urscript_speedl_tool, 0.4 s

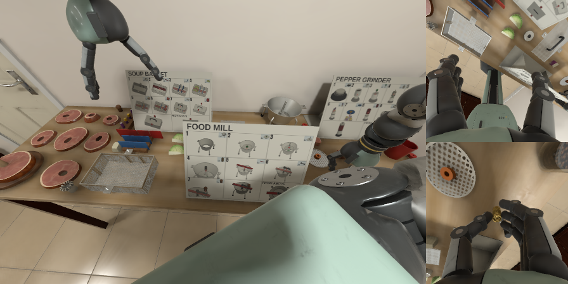R 467 483 256, 1 100 -3, 45 -4 -89, 15, tips 0 -17 145, 23 13 146, 0 15 147, -23 13 146. L -211 172 339, 0 100 0, 89 0 45, 126, tips 0 76 145, 23 -74 147, 0 -74 147, -23 -74 147. Base. Camera 567, 0 77 64, 100 0 0

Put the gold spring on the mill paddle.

speedl(in_tool([0.011, -0.059, -0.033, 0.00, -0.01, 0.22]), a=5) # right
rq_move(230) # right
set_thumb([0.000, 0.000, 0.000]) # right
set_index([0.000, 0.000, 0.000]) # right
set_middle([0.000, 0.004, 0.002]) # right
set_ring([0.000, 0.000, 0.000]) # right
speedl(in_tool([0.000, 0.000, 0.000, 0.00, 0.00, 0.00]), a=5) # left
rq_move(0) # left
set_thumb([0.000, 0.000, 0.000]) # left
set_index([0.000, 0.000, 0.000]) # left
set_middle([0.000, 0.000, 0.000]) # left
set_ring([0.000, 0.000, 0.000]) # left
set_base([0.000, 0.000, 0.000])
